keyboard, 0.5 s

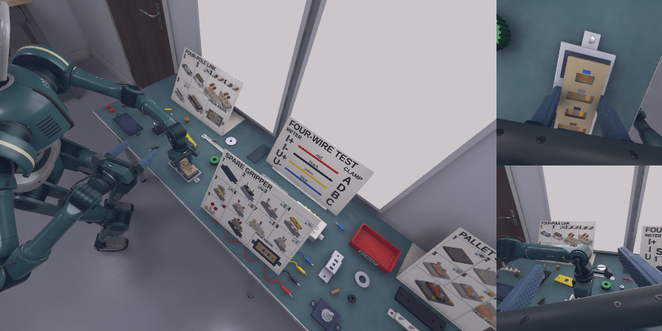R -303 625 488, 42 7 91, 90 -18 -40, 110. L -214 919 632, 4 99 -11, -68 -5 -73, 52. Base. Camera 953, 7 81 58, 100 -9 0

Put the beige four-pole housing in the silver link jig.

L> f5 i2 l1 x10
